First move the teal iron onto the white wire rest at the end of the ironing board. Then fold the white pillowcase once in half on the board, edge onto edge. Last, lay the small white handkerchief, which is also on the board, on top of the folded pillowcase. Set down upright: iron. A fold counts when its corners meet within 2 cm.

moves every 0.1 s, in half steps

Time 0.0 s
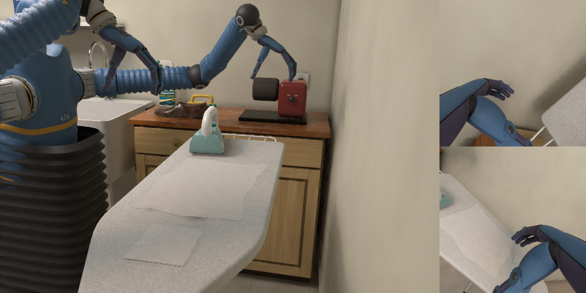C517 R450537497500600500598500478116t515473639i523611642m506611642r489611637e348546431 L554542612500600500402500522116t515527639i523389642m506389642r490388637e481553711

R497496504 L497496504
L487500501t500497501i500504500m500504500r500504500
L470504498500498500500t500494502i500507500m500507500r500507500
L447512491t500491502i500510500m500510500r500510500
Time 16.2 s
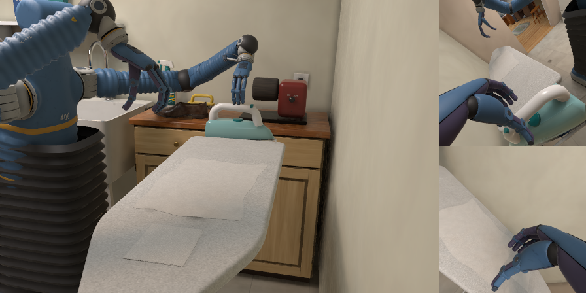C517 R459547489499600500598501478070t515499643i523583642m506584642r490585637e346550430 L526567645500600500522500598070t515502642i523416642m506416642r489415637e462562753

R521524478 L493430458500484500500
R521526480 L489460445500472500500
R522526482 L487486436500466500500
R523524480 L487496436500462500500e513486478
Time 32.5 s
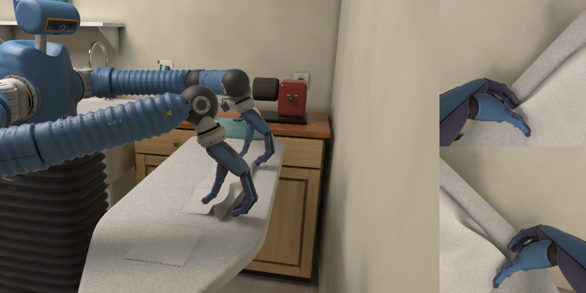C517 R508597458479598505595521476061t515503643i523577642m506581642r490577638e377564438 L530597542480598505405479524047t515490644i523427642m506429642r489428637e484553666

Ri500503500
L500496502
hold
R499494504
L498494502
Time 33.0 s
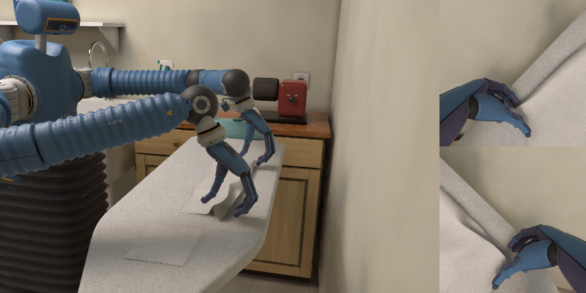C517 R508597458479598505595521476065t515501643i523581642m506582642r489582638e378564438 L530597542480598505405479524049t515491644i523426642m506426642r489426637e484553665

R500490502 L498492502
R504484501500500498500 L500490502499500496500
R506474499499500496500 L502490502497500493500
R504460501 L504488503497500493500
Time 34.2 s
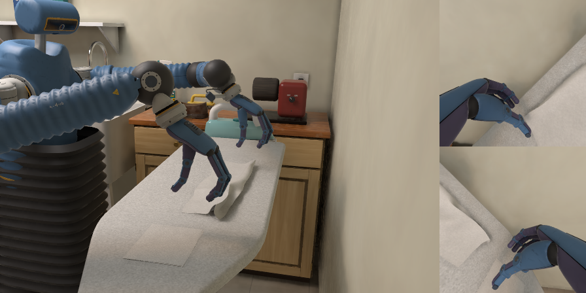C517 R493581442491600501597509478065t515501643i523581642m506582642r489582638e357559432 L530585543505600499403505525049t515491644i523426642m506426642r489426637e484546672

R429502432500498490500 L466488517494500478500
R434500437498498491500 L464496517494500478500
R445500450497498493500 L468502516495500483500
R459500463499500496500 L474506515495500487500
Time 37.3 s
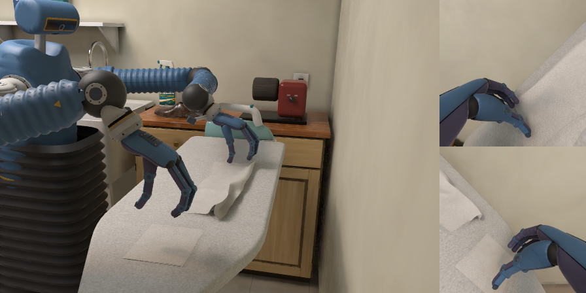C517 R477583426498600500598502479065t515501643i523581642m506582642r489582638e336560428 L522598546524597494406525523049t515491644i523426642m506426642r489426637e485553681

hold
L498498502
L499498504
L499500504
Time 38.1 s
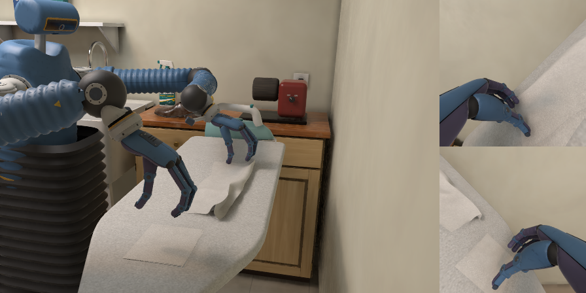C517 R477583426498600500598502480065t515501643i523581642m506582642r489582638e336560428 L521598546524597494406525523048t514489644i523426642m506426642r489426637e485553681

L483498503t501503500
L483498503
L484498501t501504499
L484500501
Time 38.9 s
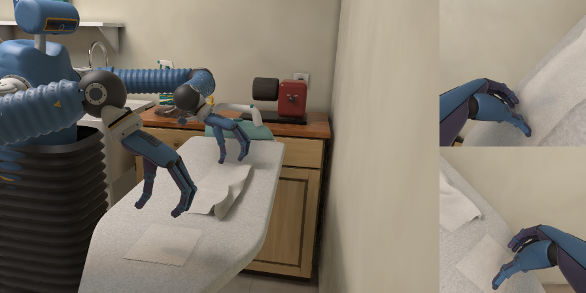C517 R477583426498600500598502480065t515501643i523581642m506582642r489582638e336560428 L515598546524597494406525523049t516491644i523426642m506426642r489426637e485554680

L494498501
hold
Lt499504499
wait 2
L498480502500500502500
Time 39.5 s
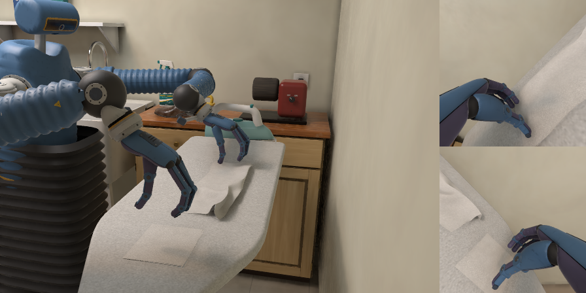C517 R477583426498600500598502480065t515501643i523581642m506582642r489582638e336560429 L515598546524597494406524523050t515491644i523426642m506426642r489426637e485554680

L500462502501500506500
L500440502502500509500t500502500
L499432504502500509500t500499500e498466489
L501426513502502509500t500498500e497460495
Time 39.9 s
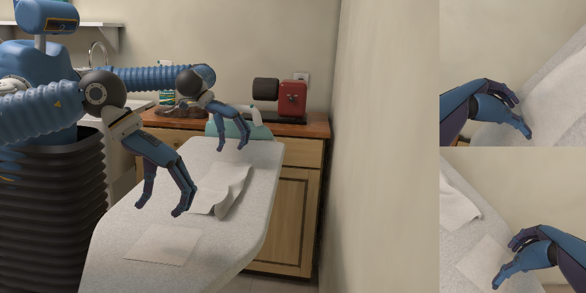C517 R477583426498600500598502480065t515501643i523581642m506582642r489582638e336560428 L515589546518598495405519523052t515494644i523426642m506426642r489426637e484549680

L501428525502502511500
L501432543503500513500
L502440560503500513500
L502444568503500513500
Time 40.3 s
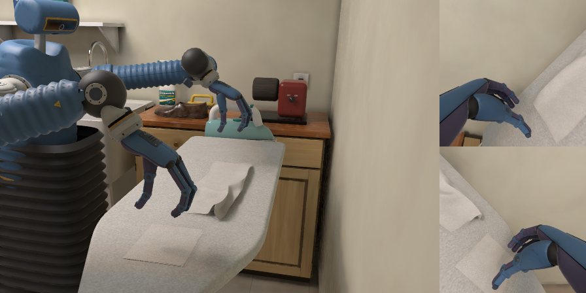C517 R477583426498600500598502480065t515501643i523581642m506582642r489582638e336560429 L515576554510599497404511524050t515491644i523426642m506426642r489426637e484543686

L502444570503500513500e495480544
L500446567503500513500e493476542
L499450561504500511500
L500460549502500509500
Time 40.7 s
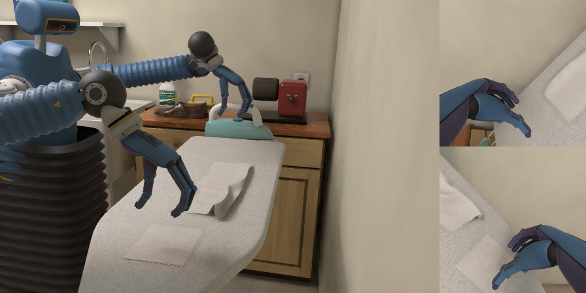C517 R477583426498600500598502479065t515501643i523581642m506582642r489582638e336560428 L515564569501600500403501525050t515491644i523426642m506426642r489426637e482538696

L498470536503500507500
L500486520
hold
hold
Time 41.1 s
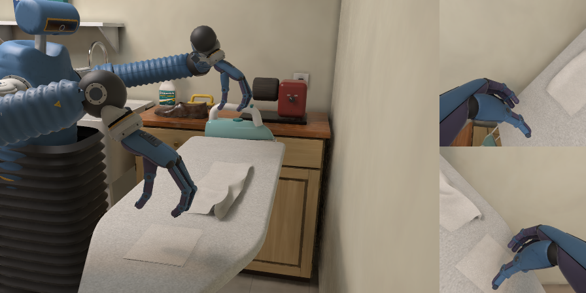C517 R477583426498600500598502480065t515501643i523581642m506582642r489582638e336560428 L515562572499600501403498524050t515491644i523426642m506426642r489426637e481537699

hold
L497496504
hold
hold
hold
L498496502
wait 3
R506496520499500494500
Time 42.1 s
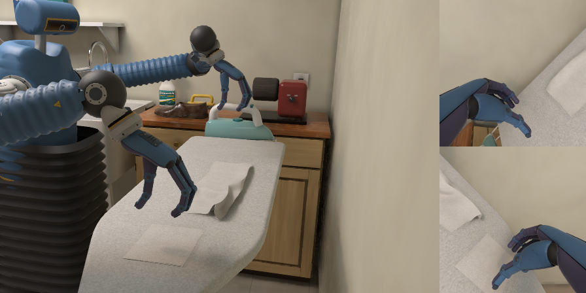C517 R477583426498600500598502479065t515501643i523581642m506582642r489582638e336560428 L515562572499600501403498525050t515491644i523426642m506426642r489426637e481537699

R515498538497500487500
R525500558494502480500
R532502572495502476500
R538502584493502474500
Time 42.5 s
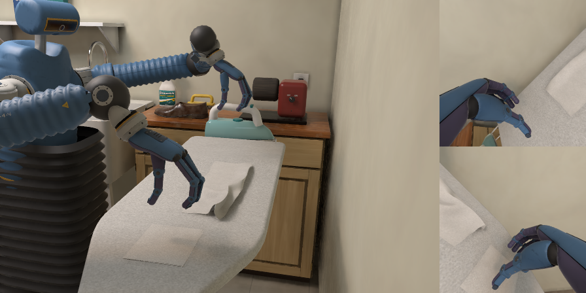C517 R483584436511599497597489479065t515501643i523581642m506582642r489582638e335561428 L515562572499600501403498524050t515491644i523426642m506426642r489426637e481537699

R539502586494502472500e512506501
R539504588494502470500
R537506585494502470500
R535512579493502474500
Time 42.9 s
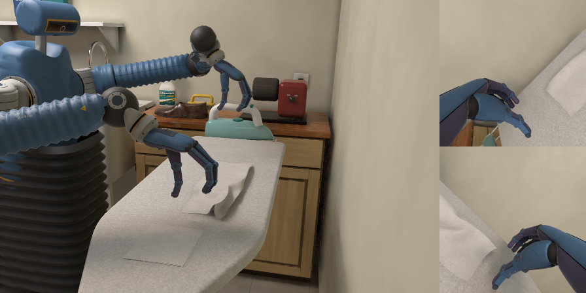C517 R492585453531595492592469478065t515501643i523581642m506582642r489582638e337563429 L515562572499600501403498525050t515491644i523426642m506426642r489426637e482537699

R529522567494502478500
R519532545
R509538524
R502534509500500498500
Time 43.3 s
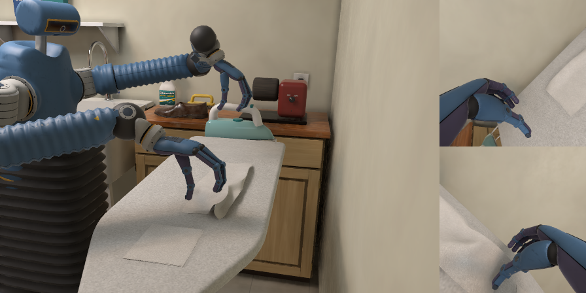C517 R497592463539591490589459478065t515501643i523581642m506582642r489582638e341567429 L515562572499600501403498525050t515491644i523426642m506426642r489426637e482537699

R499528504
R498514502
hold
hold
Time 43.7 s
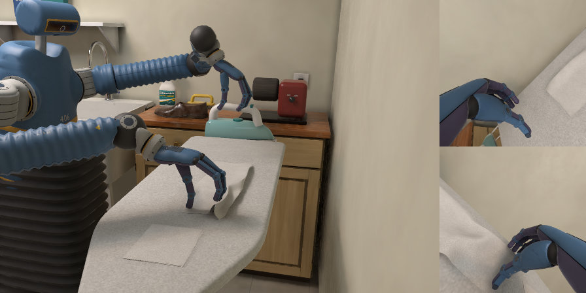C517 R497596463540591490588459478065t515501643i523581642m506582642r489582638e340568429 L515562572499600501403498524050t515491644i523426642m506426642r489426637e482537699

hold
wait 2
R496494499
hold
hold
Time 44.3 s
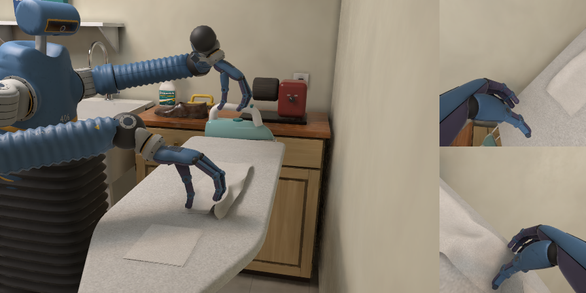C517 R497596463540591490588459478065t515501643i523581642m506582642r489582638e340568429 L515562572499600501403498525050t515491644i523426642m506426642r489426637e482537699

hold
hold
R500496502
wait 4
R501498506
R504496511
R505496513
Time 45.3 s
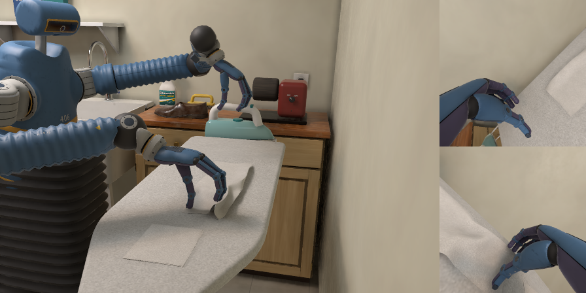C517 R498596464540591490588459478065t515501643i523581642m506582642r489582638e341568429 L515562572499600501403498524050t515491644i523426642m506426642r489426637e482537699

R505494513
R505496513
R507496514
R507496514
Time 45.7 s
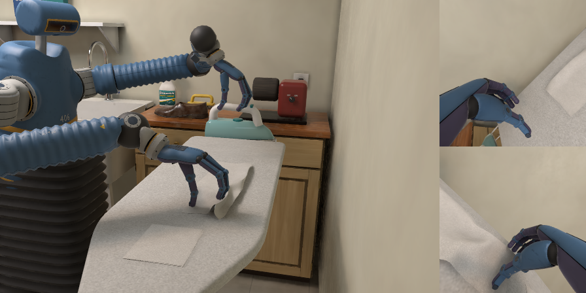C517 R499596466540591490588459478065t515501643i523581642m506582642r489582638e343569429 L515562572499600501403498524050t515491644i523426642m506426642r489426637e482537699

R507496514
R507496514
R507496514
R507496514
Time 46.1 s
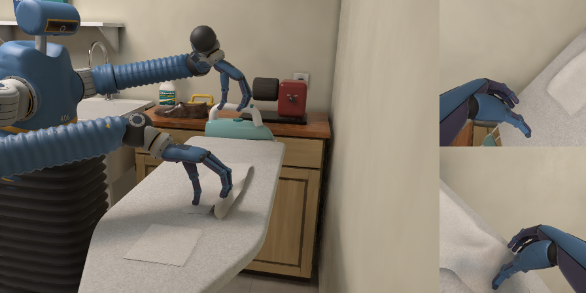C517 R501596468540591490588459478065t515501643i523581642m506582642r489582638e346570430 L515562572499600501403498524050t515491644i523426642m506426642r489426637e482537699

R507496514
R507496516
R507496516
R504496511
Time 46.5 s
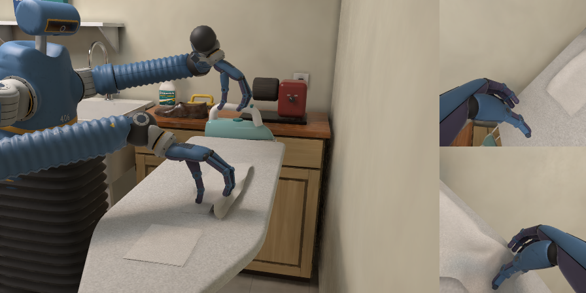C517 R503596471540591490588459478065t515501643i523581642m506582642r489582638e349571430 L515562572499600501403498525050t515491644i523426642m506426642r489426637e482537699

R501496506
hold
hold
hold
R500478502
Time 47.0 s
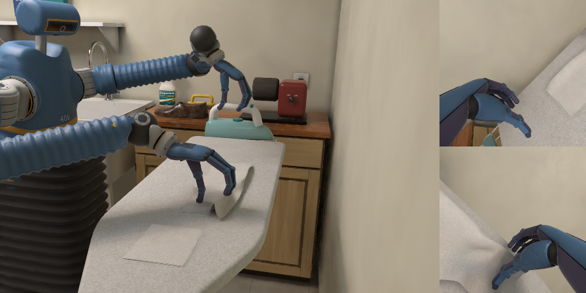C517 R503596471540591490588459478065t515501643i523581642m506582642r489582638e349571430 L515562572499600501403498525050t515491644i523426642m506426642r489426637e482537699

R498458502
R495440497500500502500e508482502
R491436486501500504500e504478501
R483442466502500509500e496476499
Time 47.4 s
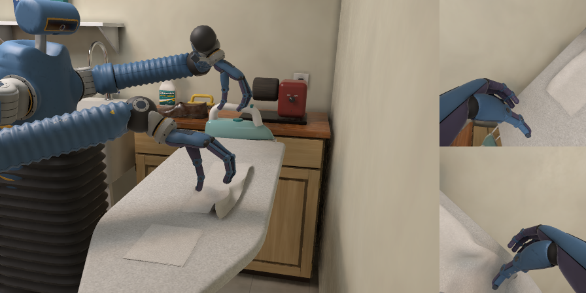C517 R503586470539592490589460478065t515501643i523581642m506582642r489582638e349567430 L515561572499600501403499525050t515491644i523426642m506426642r489426637e481536699

R474464448505500517500e490482498
R472474439506500522500e490484498
R472476439506500522500e492484498
R476484450505500517500
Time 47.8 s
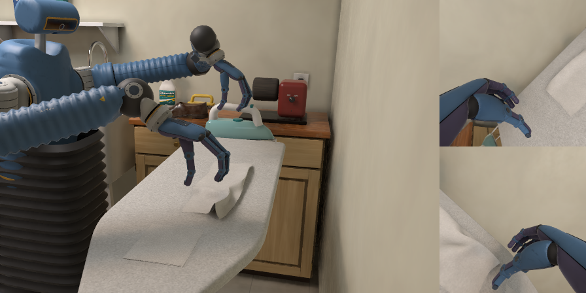C517 R497581460528596493593472477065t515501643i523581642m506582642r489582638e346563430 L515562572499600501403498524050t515491644i523426642m506426642r489426637e481536699

R481486465503500513500
R489492483
R495494495
hold
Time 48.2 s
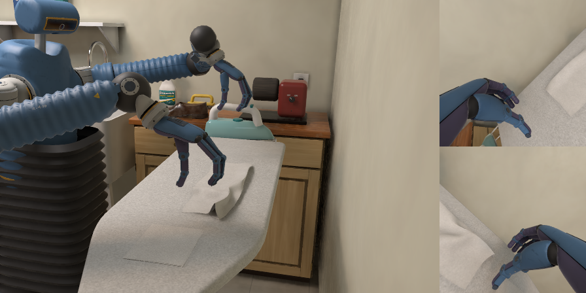C517 R494580453520598495595479476065t515501643i523581642m506582642r489582638e345562430 L515562572499600501403498524050t515491644i523426642m506426642r489426637e481537699

hold
hold
R505506515498500498500
R512520531
R515538544499500496500
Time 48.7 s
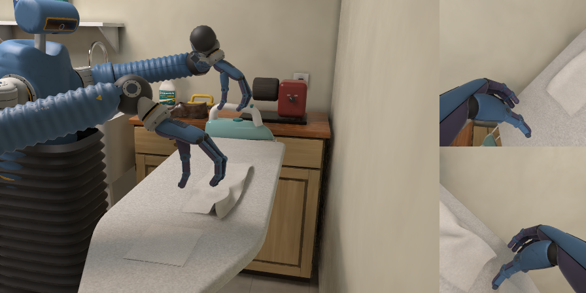C517 R495581455521598495595478476065t515501643i523581642m506582642r489582638e346563430 L515562572499600501403498525050t515491644i523426642m506426642r489426637e481536699

R517548546497502495500
R513550535
R508546522
R502538511
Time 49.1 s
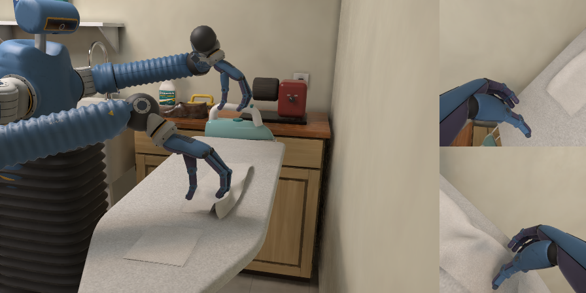C517 R498593462523597493594476476065t515501643i523581642m506582642r489582638e349567430 L515562572499600501403498525050t515491644i523426642m506426642r489426637e481536699

R499530506
R499514504
hold
hold
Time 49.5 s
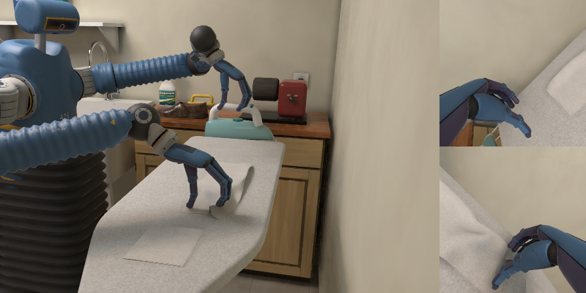C517 R499598463523597493594476476065t515501643i523581642m506582642r489582638e349568430 L515562572499600501403498524050t515491644i523426642m506426642r489426637e481536699

hold
R498496502
hold
R498498502
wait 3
R501496504
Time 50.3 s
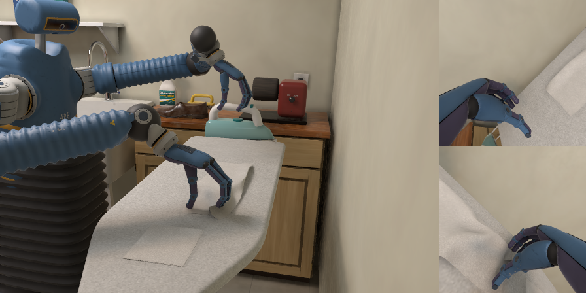C517 R498598463523597493594476476065t515501643i523581642m506582642r489582638e348568430 L515562572499600501403498525050t515491644i523426642m506426642r489426637e481536699

R504496509
R505498513
R505496515
R507496516
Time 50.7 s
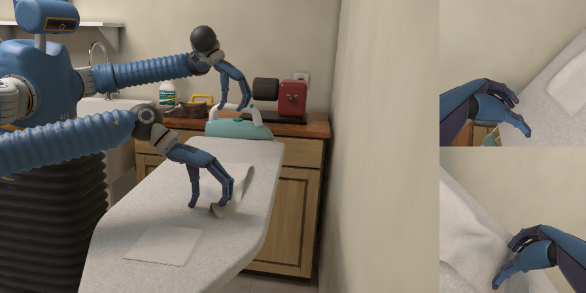C517 R500598465523597493594476476065t515501643i523581642m506582642r489582638e350569431 L515562572499600501403498525050t515491644i523426642m506426642r489426637e481536699

R507496514
R507498514
R507498514
R507498516
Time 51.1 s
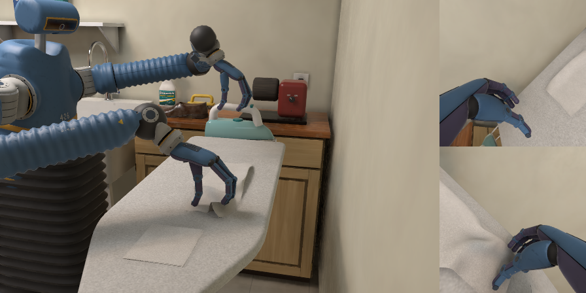C517 R502598467523597493594476476066t514501643i523581642m506582642r489582638e353569431 L515562572499600501403498524050t515491644i523426642m506426642r489426637e481536699

R507496516500500498500
R507498516t501501500
R507498514
R507498514
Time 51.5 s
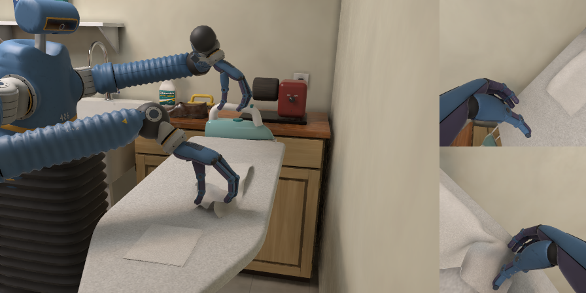C517 R503598470523597494594476476065t514501643i523581642m506582642r489582638e355570432 L515562572499600501403498524050t515491644i523426642m506426642r489426637e481536699

R507498514t502501500
R506496511
Rt502500500
R499496504
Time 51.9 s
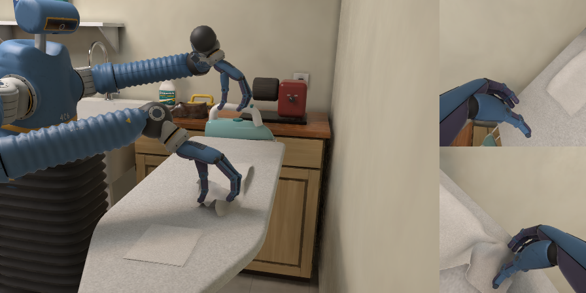C517 R504598471523597494594476476064t515502643i523581642m506582642r489582638e357570432 L515562572499600501403498524050t515491644i523426642m506426642r489426637e481537699

hold
Rt501499500
R497494504
R497480504
R498460502t501499500
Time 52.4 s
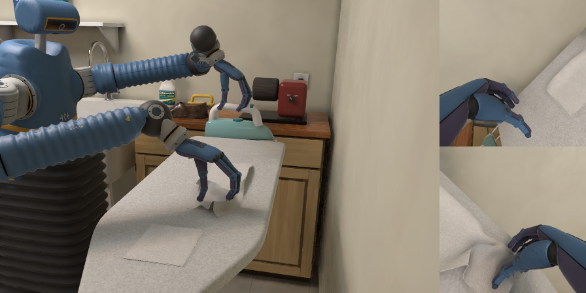C517 R504596472524597494594476476065t516501643i523581642m506582642r489582638e357570432 L515562572499600501403498524050t515491644i523426642m506426642r489426637e481537699

R497442495t500499500
R491436486t499500500
R480446467500498500500
R470460449
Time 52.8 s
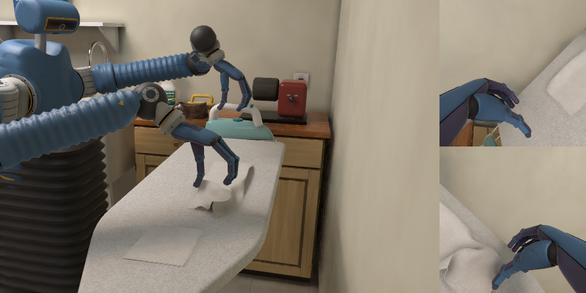C517 R502586468524597494594476476066t515501643i523581642m506582642r489582638e355567432 L515562572499600501403498525050t515491644i523426642m506426642r489426637e481536699

R466474438
R468480438
R473484451
R479488465
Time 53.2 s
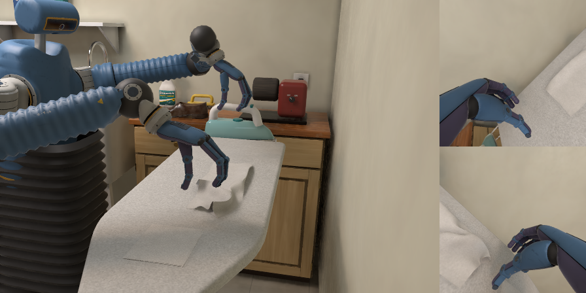C517 R496582455524597494594476477065t515501643i523581642m506582642r489582638e346565430 L515562572499600501403498524050t515491644i523426642m506426642r489426637e481537699

R489492485
hold
R500496502
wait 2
R497496504
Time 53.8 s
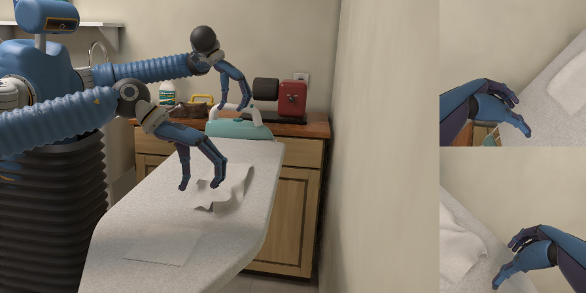C517 R495582453524597494594476477065t515501643i523581642m506582642r489582638e344565430 L515562572499600501403498525050t515491644i523426642m506426642r489426637e481537699

hold
hold
R499496504
hold
R497496504
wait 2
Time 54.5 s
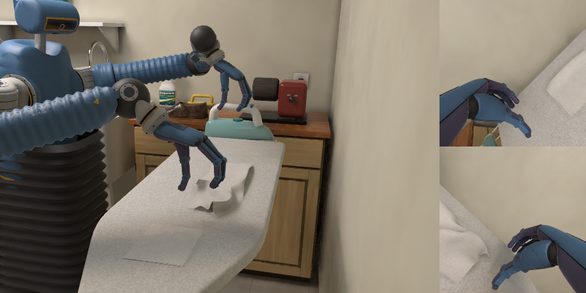C517 R495582453524597494594476477065t515501643i523581642m506582642r489582638e344565430 L515562572499600501403498524050t515491644i523426642m506426642r489426637e481537699

R499496506500494502500t500503500i500497500m500496500r500496500
R500498510500486502500t500505500i500495500m500495500r500495500
R499498514497478504500t500501500i500499500m500499500
R497500514497474504500t500506501i500496499m500498499
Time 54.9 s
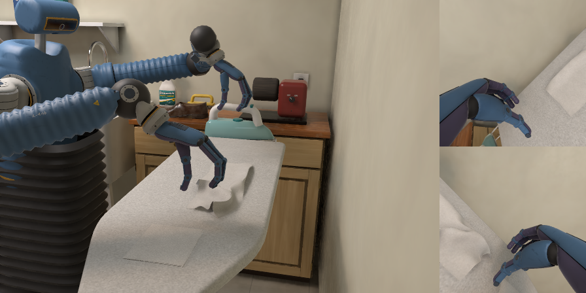C517 R495583455522597495596477485057t515506644i523578642m506578642r490578638e344565430 L515562572499600501403498524050t515491644i523426642m506426642r489426637e481537699

R499498516497472504500t500501500i500498500m500499500e504496499
R499500516497470504500
R499498516497470505500t500498500
R499496516499472504500
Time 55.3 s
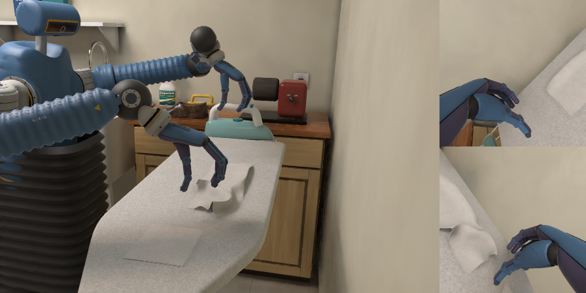C517 R495584458520598497598480507055t515507644i523576642m506577642r490577638e345564429 L515562572499600501403498524050t515491644i523426642m506426642r489426637e482537699

R496498518499472504500
R497502516497470505500
R499500516497470505500
R501500516497472504500
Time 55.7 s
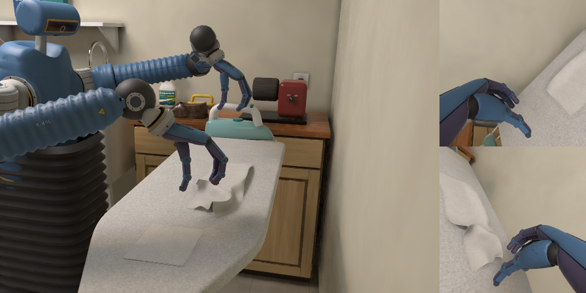C517 R494584461517599499595484527055t515506644i523576642m506577642r490577638e347565430 L515562572499600501403499525050t515491644i523426642m506426642r489426637e482537699

R500500518497472504500
R499500516497472505500
R499498516499472506500
R498498518499470506500
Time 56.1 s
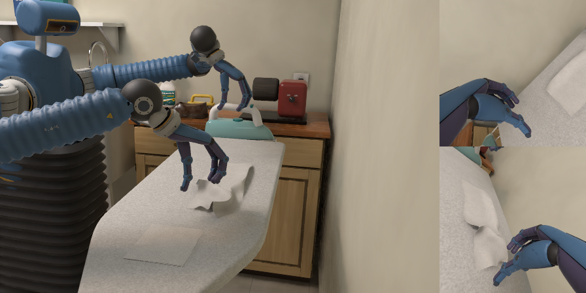C517 R494585464514599501588487546055t515506644i523576642m506577642r490577638e351566431 L515562572499600501403498524050t515491644i523426642m506426642r489426637e482537699

R498500518497470504500
R499502516497472504500
R499500516497472505500
R498500518497472505500e535502509
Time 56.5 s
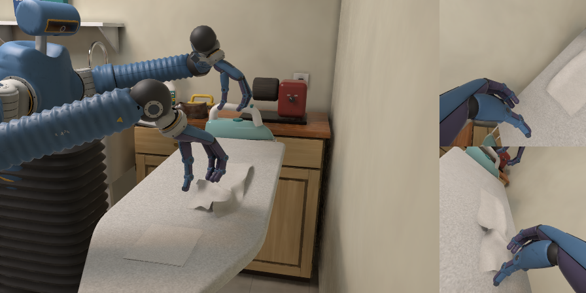C517 R494586467510599502576491564055t515506644i523576642m506577642r490577638e356567432 L515562572499600501403498524050t515491644i523426642m506426642r489426637e482537699

R500500518497472505500e535500509
R499498516497472505500
R498502518497470505500
R501500516497470505500
